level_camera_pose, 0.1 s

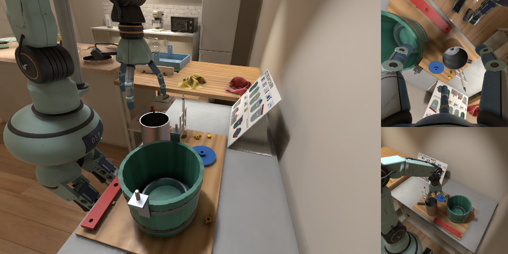R -146 213 493, -1 100 -1, 6 1 100, 133, tips 0 -76 148, 64 37 149, -64 37 149. Base. Camera 1295, 2 56 83, 100 -4 0
R463553373499600499506501600133t500500500i500500500m500500500 B500500500

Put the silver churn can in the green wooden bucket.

R466563381500600500506500600131t500501499i501501498m499501498
